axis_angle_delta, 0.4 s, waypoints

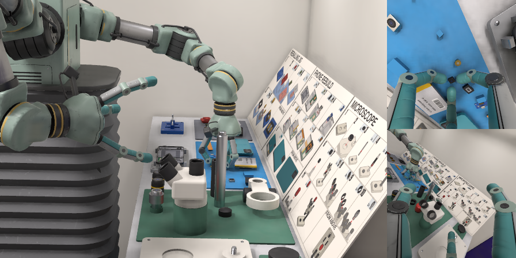R 284 -423 1029, 82 57 -7, 57 -82 3, 142, tips 0 -82 147, 71 41 147, -71 41 147. L 496 100 767, 0 0 -100, -100 5 0, 21, tips 0 19 133, 16 -9 132, -16 -9 132. Base. Camera 348 -1605 1313, 4 97 -25, 100 -3 3

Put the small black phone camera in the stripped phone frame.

right rotation: -0.99 0.16 0.04 0.1
left position: 0.0 0.0 -0.1; rotation: -0.35 -0.94 -0.02 0.1; gripper: 1.3; thumb: 0.0 -0.5 0.0; index: -0.4 0.2 0.0; middle: 0.4 0.2 0.0
base: 0.0 0.0 0.0
